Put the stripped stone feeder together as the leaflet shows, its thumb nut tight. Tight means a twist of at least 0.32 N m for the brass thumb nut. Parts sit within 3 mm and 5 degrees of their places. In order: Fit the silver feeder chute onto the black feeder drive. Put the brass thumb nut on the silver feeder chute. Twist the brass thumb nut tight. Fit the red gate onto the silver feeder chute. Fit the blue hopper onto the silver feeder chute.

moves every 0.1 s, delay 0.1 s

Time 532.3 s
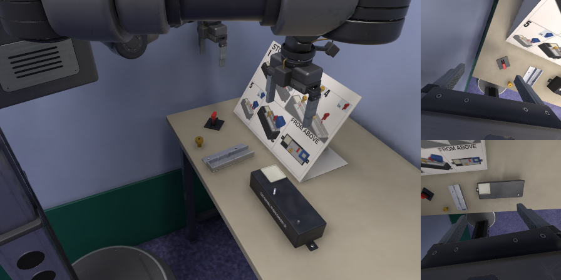C540 R545611410500600500555500416110e545529352 L503630521500600500555500416110e440597486

hold
L499501500
L497504499
L493509498501501500500
L487516495502501499500
L480522493503502499500
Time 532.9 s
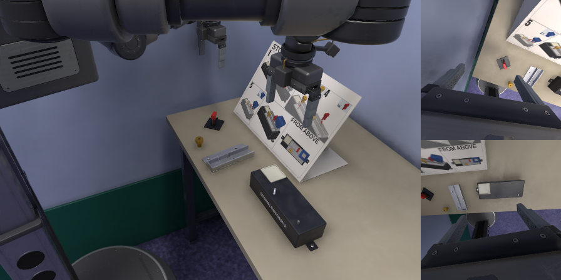C540 R545611410500600500555500416110e545529353 L501632520500600501554501416110e437599485

L475527490503502499500
L469531487503503499500
L464534483504504499500
L459535478504505499500
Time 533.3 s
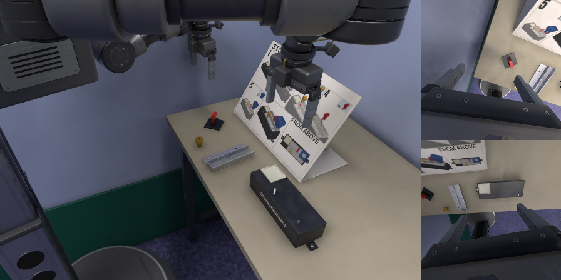C540 R545611410500600500555500416110e545529353 L491643516502600505552503414110e424609478

L455534472504506499500
L451532468503507498500
L449528464503508498500
L447524459502509498500
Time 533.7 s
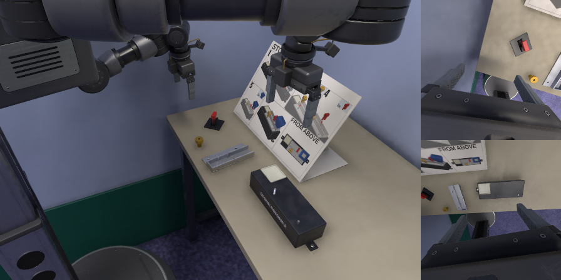C540 R545611410500600500555500416110e545529352 L476654507504599510545507411110e408617471

L447519455502510497500
L447513453501510497500
L449507452500510497500
L452501453499510497500
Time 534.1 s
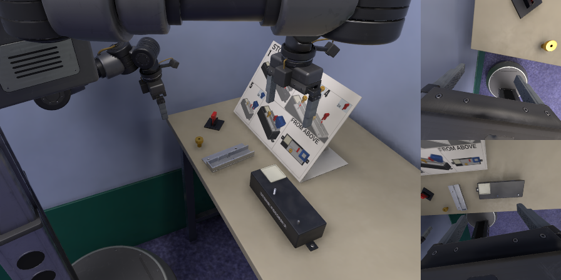C540 R545611410500600500555500416110e545529353 L455662491510599512534508406110e382622458

L455497454498509497500
L459493456497508497500
L464491460497507497500e457485472
L470490465497507497500
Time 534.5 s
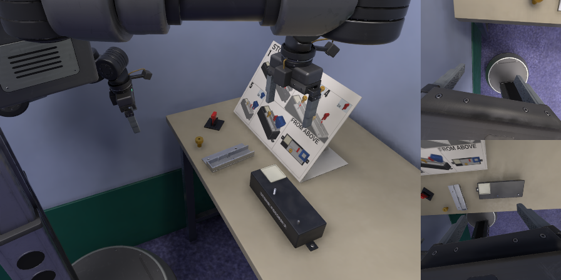C540 R545611410500600500555500416110e545529353 L435660471516598508521504402110e355617445

L476490472498506498500
L481491478498504498500
L488494485498503499500
L494497492
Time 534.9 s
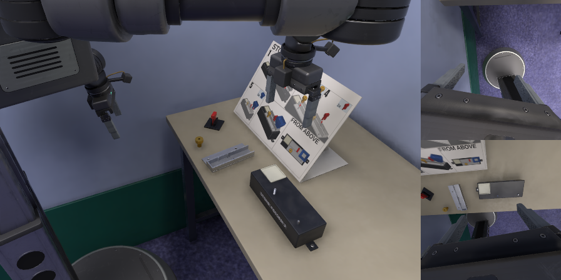C540 R545611410500600500555500416110e545529353 L426656461520598504514501401110e345612440

hold
hold
L500500500
hold
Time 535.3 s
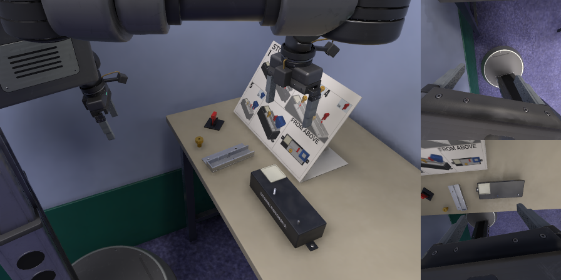C540 R545611410500600500555500416110e545529353 L425656459519598503513500401110e345612439

hold
B502500507
B505500521
R500500502 B509500539
B513501554
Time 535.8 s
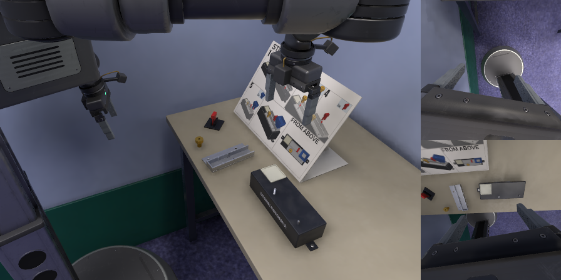C540 R546611414500600500557500418110e547529356 L424656460519598503515500401110e345612438

L500501503 B516501564
R500500504 B517501568
B517501567
B515501561
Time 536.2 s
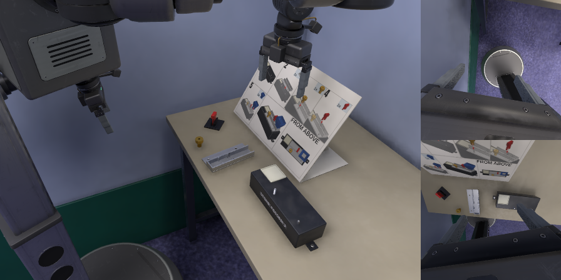C540 R546611448500600500572500431110e559529396 L418656469518598507535500406110e344612430

B512501548
R500500498 B508500533
R500500497 B504500515
R501500496 L500499498
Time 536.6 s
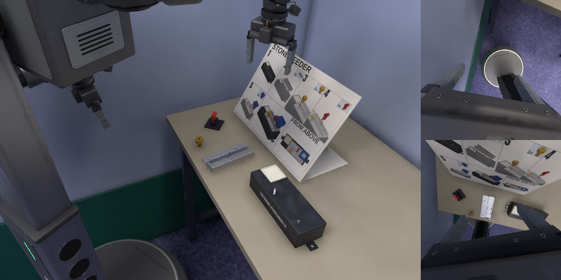C540 R542611469500600500580500440110e561529415 L412656473517598509547500411110e344612426

hold
R500499498
hold
hold
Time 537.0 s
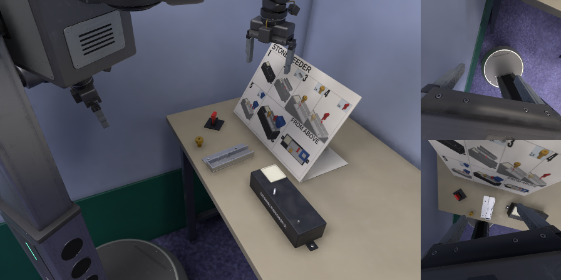C540 R542611468500600500580500440110e562529414 L412656473517598509547500412110e344612426

hold
hold
hold
R498504498500494500500e500496501
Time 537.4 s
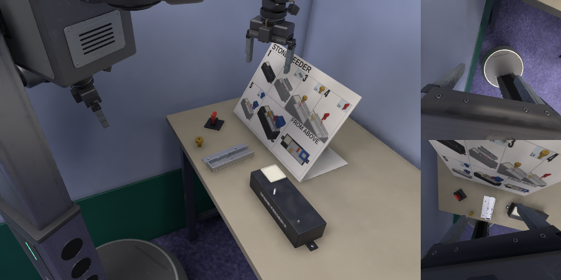C540 R542611469500600500580500440110e562529414 L412656473517598509547500411110e344612426

R496510497500488500494e500493501
R492517495500478500500e498491503
R490524493500470500488e498491505
R487530490500461500500e499499506
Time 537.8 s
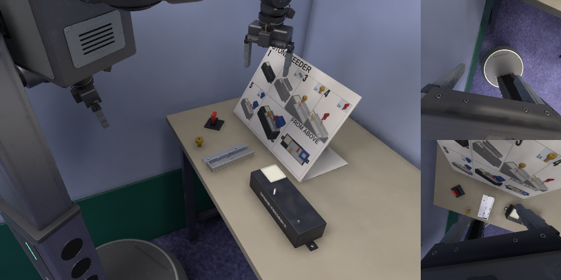C540 R540615467500600500591500458098e561526415 L412656473517598509546500411110e344612426

R486536487500454500494e498510504
R484539486500451500500e499519502
R484541487500449500494e498521504
R483540487500449500500
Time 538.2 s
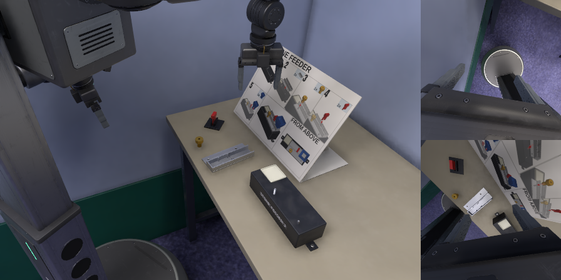C540 R534630463500600500598500518086e560531417 L412656473517598509547500411110e344612426

R483540487500448500494
R483540487501448501500
R483540487501449501493e494524506
R483540487501449500500e493523508
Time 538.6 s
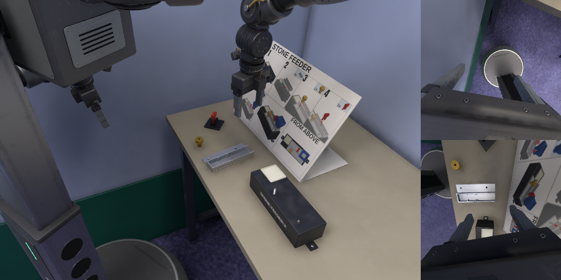C540 R528645458500600500564500577074e559541419 L412656473517598509547500411110e344612426

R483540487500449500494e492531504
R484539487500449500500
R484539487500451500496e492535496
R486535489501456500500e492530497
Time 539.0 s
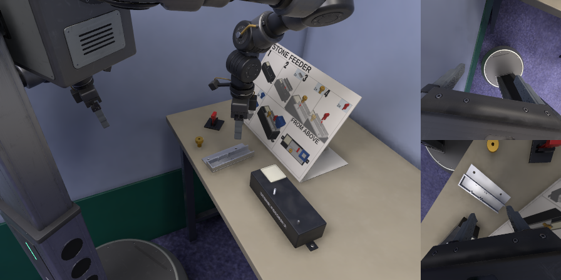C540 R522659453499600499509501600067e556550421 L412656473517598509547500412110e344612426

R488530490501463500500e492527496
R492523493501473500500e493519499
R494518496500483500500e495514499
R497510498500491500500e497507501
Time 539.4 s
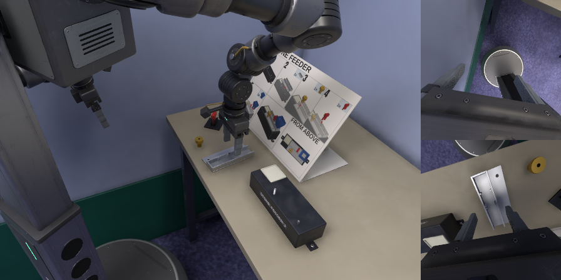C540 R517672449500600500456500590063e553561420 L412656473517598509547500411110e344612426

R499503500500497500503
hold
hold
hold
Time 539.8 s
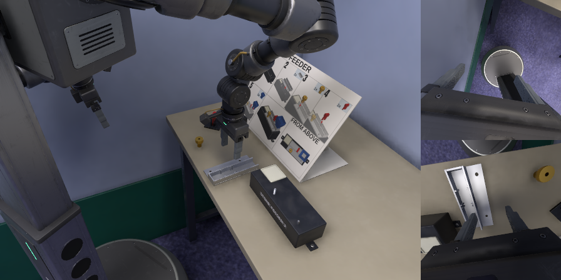C540 R517674449500600500452500587063e552562421 L412656473517598509547500411110e344612426

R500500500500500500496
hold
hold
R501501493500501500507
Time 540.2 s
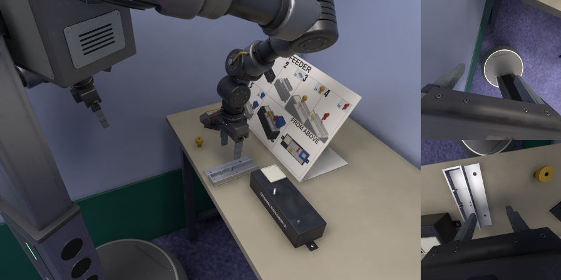C540 R517674449500600500452500587062e552562421 L412656473517598509547500411110e344612426

R502502486
R504503475500502499500e508508472
R504505468501503499500e508511464
R505511466501504500500
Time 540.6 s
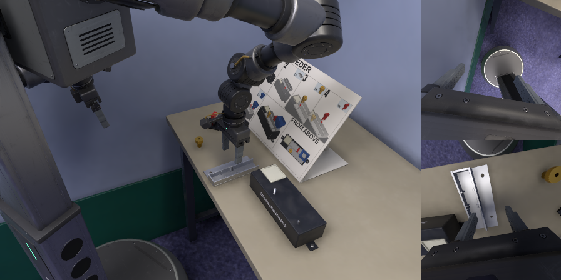C540 R518675441500600500454500589062e555564412 L412656473517598509547500411110e344612426

R504517473
R502520484500501500500
R500517494500501500486
R500511501
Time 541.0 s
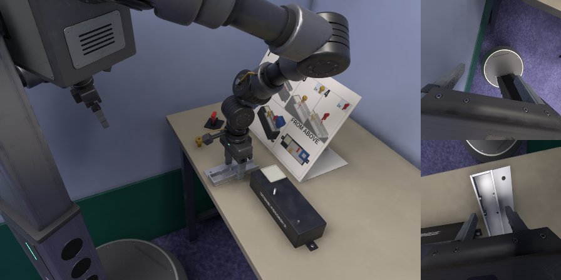C540 R519681433500600500456500590062e555567405 L412656473517598509547500411110e344612426

R500505501500500500466
hold
hold
hold
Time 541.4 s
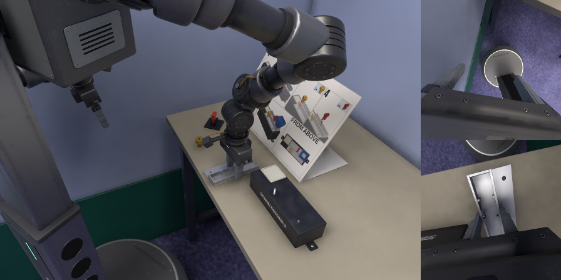C540 R519683433500600500456500590038e554569405 L412656473517598509547500411110e344612426

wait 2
R501492499500499500500
R502482497500498500500
R507470494500493500500
R512463489500487500500
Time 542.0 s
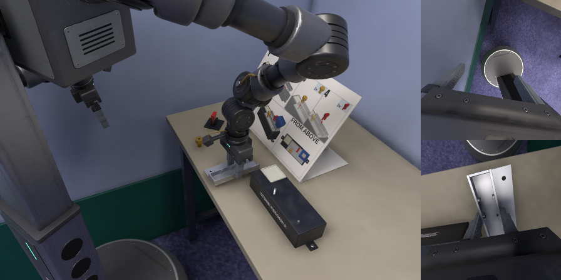C540 R519679433500600500454500589038e556565403 L412656473517598509547500411110e344612426

R522463482500479500500e517470470
R529468476500471500500e515472461
R535477471499466500500
R538483470500463500500e509477453
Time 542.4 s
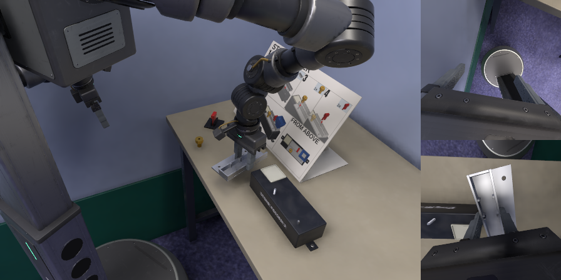C540 R528666425500600500429500571038e562554390 L412656473517598509546500411110e344612426

R539488468500462500500e504483450
R540490468500461500500e502482452
R541493467500460499500
R541495467500460499500e497487459
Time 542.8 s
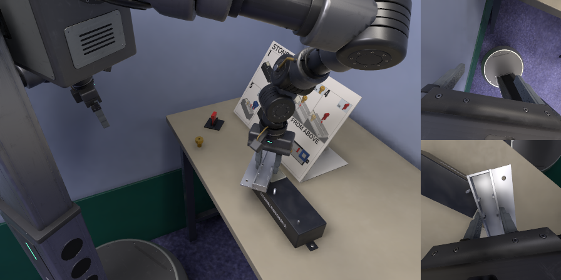C540 R541662414500600500406500533038e563548376 L412656473517598509547500412110e344612426

R539497468500461500500
R536497471500465500500
R530498477500471500500
R522499482500478500500
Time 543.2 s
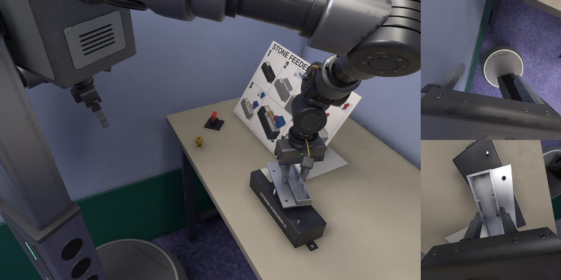C540 R558660401500600500403500477038e562543360 L412656473517598509547500412110e344612426

R513501489500486500500
R506503495500493499500
R501503499
hold
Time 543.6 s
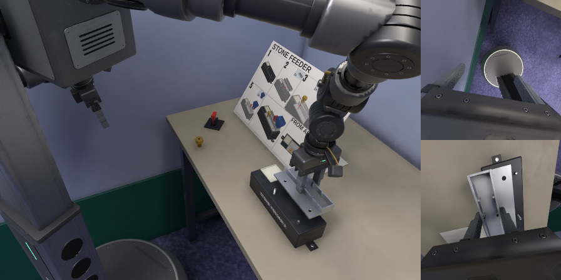C540 R563661397500600501408500461038e561542358 L412656473517598509547500411110e344612426

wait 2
R499499500
R497499499500500501500
R495499498
R494499498
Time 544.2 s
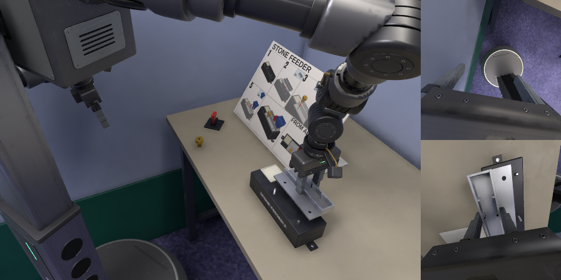C540 R563662397500600501408501460038e561543358 L412656473517598509547500411110e344612426

R494500498499499500500
R494500498
R494499498
R494499498
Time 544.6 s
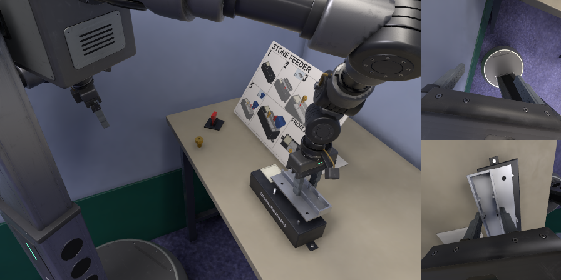C540 R560662396500600500409500460038e561543358 L412656473517598509547500411110e344612426

R495499497
R495500497499500501500
R494499497
R494500498
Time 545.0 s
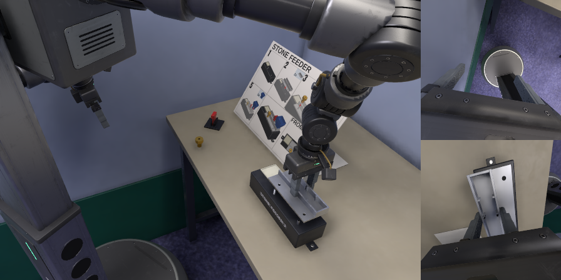C540 R558662395499600499409499460038e561543357 L412656473517598509547500411110e344612426

R495500498
R496502498
R497503499
R498504500
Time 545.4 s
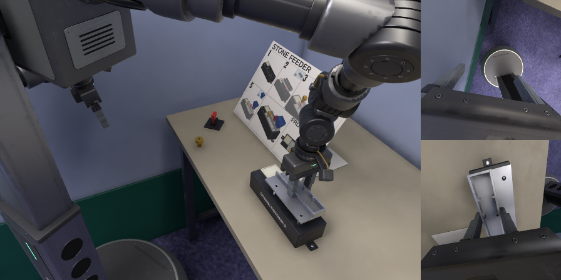C540 R557662394499600499409499460038e561543357 L412656473517598509547500411110e344612426

R500504500e499505501
R500505500e499505500
R499505500e499506501
R499505501
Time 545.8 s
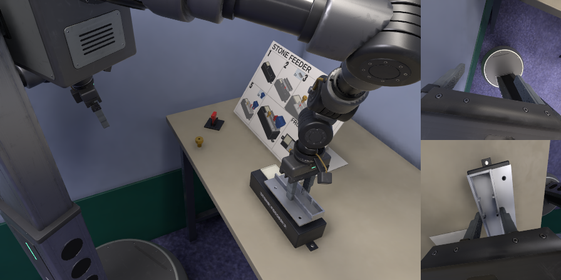C540 R556665394499600499408499460038e560545358 L412656473517598509546500411110e344612426

R500504500
R500504500
R500505500
R500506500
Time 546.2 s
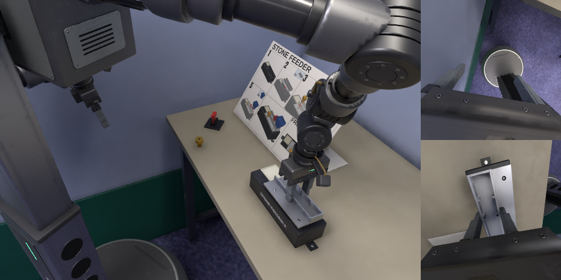C540 R556666394499600499408498460038e560546358 L412656473517598509547500411110e344612426

R500505500
R500505500
hold
R500499500500500500500
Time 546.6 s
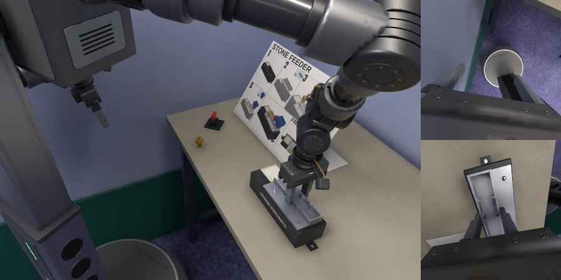C540 R556668394499600499408499460038e560547359 L412656473517598509547500411110e344612426

hold
hold
hold
hold
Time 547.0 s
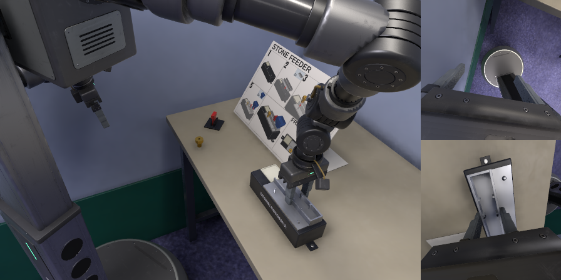C540 R556668394499600499408499460038e560547359 L413656473517598509547500411110e344612426

hold
R500500501499500500516
hold
hold
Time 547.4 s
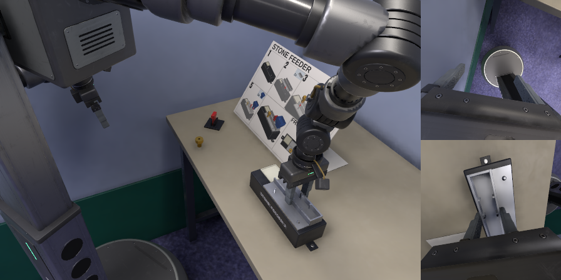C540 R556668394499600499408499460042e560547359 L412656473517598509547500411110e344612426

hold
R500499499
R500492499
R499484501
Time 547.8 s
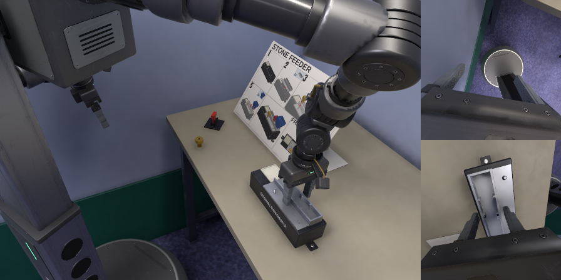C540 R556668394499600499408498460054e560547359 L412656473517598509547500411110e344612426

R489481512500499500503
R477483525500498500500
R466490539500497500500
R460496546500497500494
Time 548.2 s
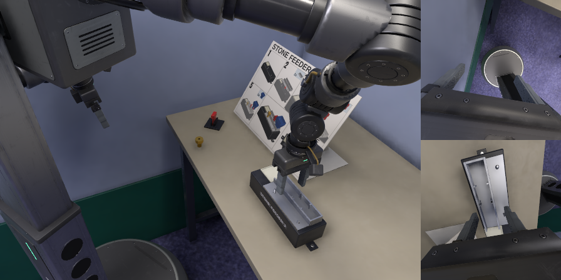C540 R549661402499600499409499458057e562546362 L412656473517598509547500411110e344612426

R456501549500497500500e505516555
R455502549500497499500e502518561
R456503549500497499500
R456504548500497500500
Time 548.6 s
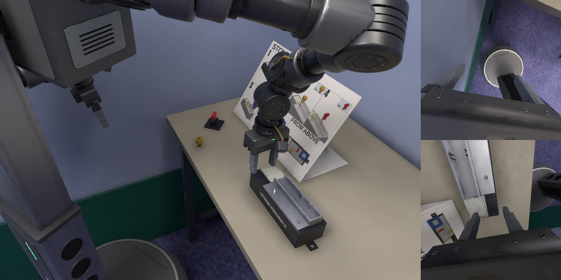C540 R534662419500600499411500455051e563551378 L412656473517598509547500411110e344612426

R455504549500497500500
R456505549500497500500
R456506549500497500503
R456508549500497500497
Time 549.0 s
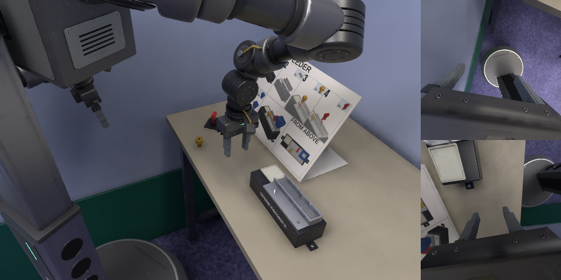C540 R516664441500600499413500451051e557561409 L412656473517598509547500411110e344612425

R456510548500497500500e468516561
R456512548500497500500e464515558
R460512544
R463511540500498500500
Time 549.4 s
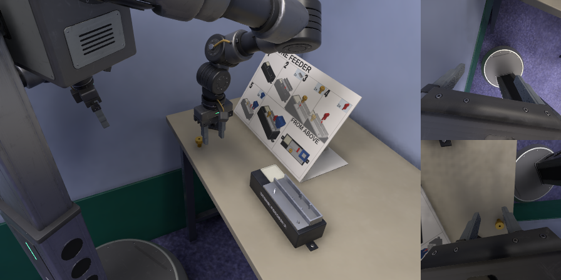C540 R501668457500600499415499448048e547566427 L412656473517598509547500411110e344612426

R473510530
R483510518501498500500
R492507508
hold
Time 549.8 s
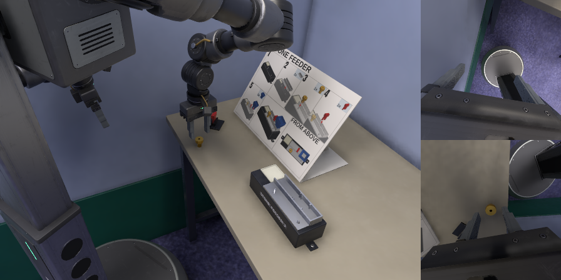C540 R491672468500600499416500446048e535571440 L412656473517598509547500411110e344612426

hold
R500500500
hold
R500504500
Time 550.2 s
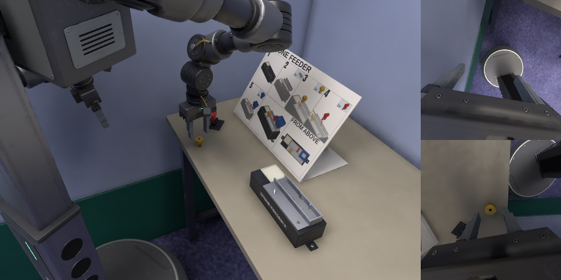C540 R491672468500600499416500446048e535571440 L412656473517598509547500411110e344612426

R501511501
R501517501
R501519500
R501516500501500500488
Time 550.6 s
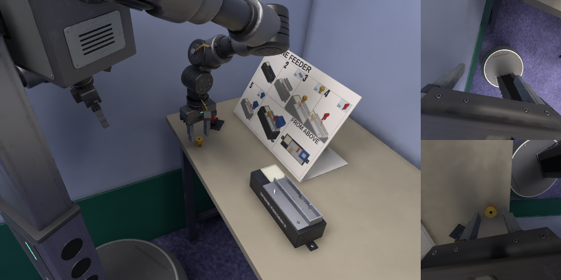C540 R491678468500600499416500446048e533574439 L412656473517598509547500411110e344612426

R500510500
R500504500500500500469
R500500500500500500500
hold
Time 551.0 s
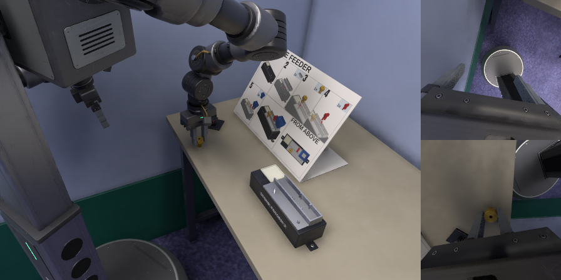C540 R491680468500600500416500446027e533576439 L412656473517598509547500411110e344612426

hold
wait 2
R502493497
R506485491500499500500
R516477480500496500500
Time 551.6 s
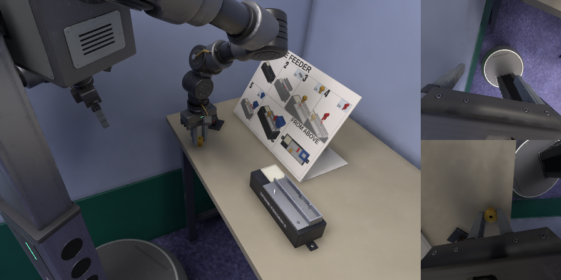C540 R492679468500600500416500446027e533575438 L412656473517598509547500411110e344612426

R525474468500494500500
R533471458500492500500
R536471452499491500500
R538473450499491500500
